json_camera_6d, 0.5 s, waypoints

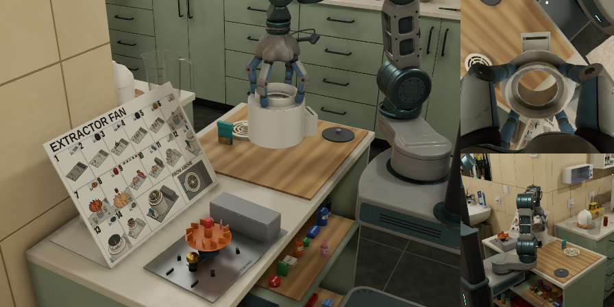R 119 -158 1457, 1 88 48, -52 41 -74, 106, tips 0 -63 157, 63 0 158, 0 62 158, -61 0 158. Base. Camera 797, -1 -88 -47
{"arm": {"position": [0.119, -0.158, 1.457], "rotation": [0.851, 0.241, -0.466, -0.524, 0.414, -0.744], "gripper": 0.106, "thumb": [0.000, -0.063, 0.157], "index": [0.063, 0.000, 0.158], "middle": [0.000, 0.062, 0.158], "ring": [-0.061, 0.000, 0.158]}, "base": [0.000, 0.000, 0.000]}

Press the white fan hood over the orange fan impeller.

{"arm": {"position": [0.081, -0.133, 1.374], "rotation": [0.394, 0.432, -0.811, -0.919, 0.199, -0.341], "gripper": 0.091, "thumb": [0.000, -0.048, 0.157], "index": [0.039, 0.001, 0.155], "middle": [-0.002, 0.038, 0.155], "ring": [-0.038, 0.001, 0.155]}, "base": [0.000, 0.000, 0.000]}
